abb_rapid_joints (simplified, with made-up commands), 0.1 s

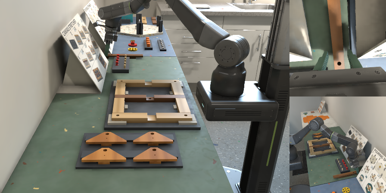R joints 37 65 41 8 64 -40, 629 -470 883, 21 0 -98, 0 -100 0, 50. Torso joints 455. Base. Camera 468 1238 1396, -3 -91 -42, -100 3 2
MoveAbsJ [36.7,65.2,41.2,7.9,64.2,-39.8], v10, fine, tool0;
g_MoveTo 50.5;
Set_torso [455.0];
Set_base [0.0,0.0,0.0];

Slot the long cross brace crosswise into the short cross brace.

MoveAbsJ [36.7,66.1,41.3,7.9,63.2,-40.0], v100, fine, tool0;
g_MoveTo 10.5;
Set_base [0.0,0.2,0.0];
